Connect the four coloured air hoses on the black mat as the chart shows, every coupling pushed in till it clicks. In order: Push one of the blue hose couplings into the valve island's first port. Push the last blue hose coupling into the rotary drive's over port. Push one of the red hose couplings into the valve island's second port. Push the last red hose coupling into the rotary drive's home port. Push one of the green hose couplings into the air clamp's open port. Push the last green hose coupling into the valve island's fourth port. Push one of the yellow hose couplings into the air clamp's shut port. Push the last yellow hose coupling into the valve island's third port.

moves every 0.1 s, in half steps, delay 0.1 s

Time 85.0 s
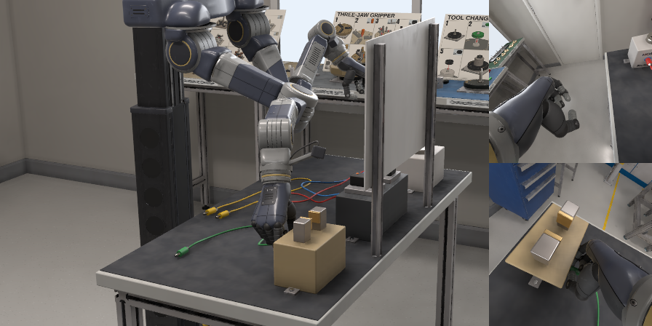C516 R520660632533594508454524415001t513536605i519558608m507545562r490543556l478542551e527607728 L583632851499597474400500502010t517471607i518435608m506457574r490460566l479461559e532632817

hold
R497496503500500500500
hold
hold
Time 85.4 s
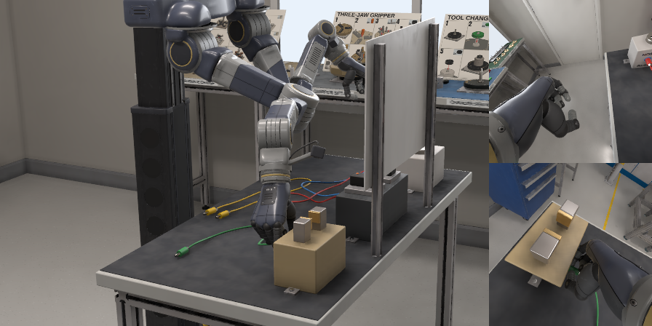C516 R520660632533594509454524415001t514536605i519557608m507545562r490543556l478542551e527607728 L583631851499597474400500502010t517471607i518435608m506457574r490460566l479461559e532632817

hold
Rt504514493i503485491
Rt502506497i501493496
Rt500499500i501500500
Rt500498500i500502500
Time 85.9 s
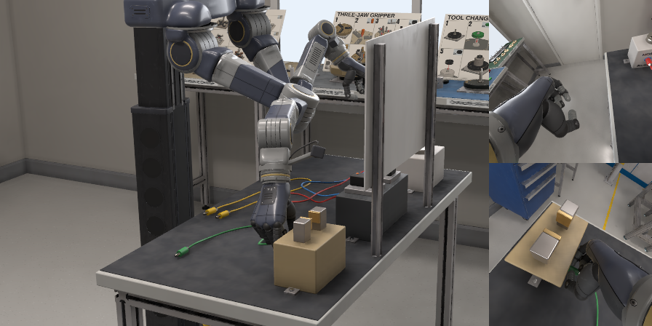C516 R520660632532594509454524415001t514535605i518558608m507545562r490543556l478542551e527607728 L583632851499597474400500502010t517471607i518435608m506457574r490460566l479461559e532632817

Rt500497500i500503499
Rt500496500i500503499
Rt501494500i499506499m500499504r500499504l500498502
Rt502497500i499505500m500498507l501498503
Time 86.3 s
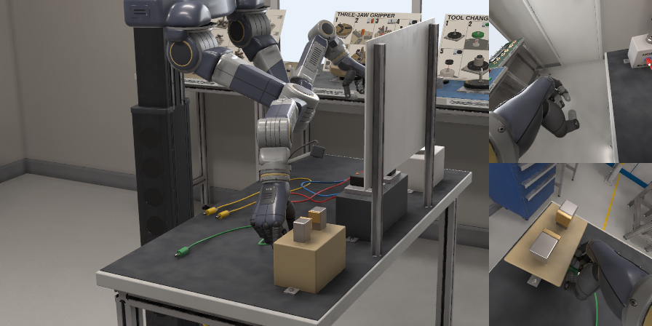C516 R519660633532594509454524415006t514532606i519561608m507545562r490543556l478542551e527607728 L583632851499597474400500502010t517471607i518435608m506457574r490460566l479461559e532632817

Ri499503500m500499508r500498507l501498506
R501498502t502501500m500499507
R500500504m499500505r500500503
R489498511t501500501r500500502l500500502
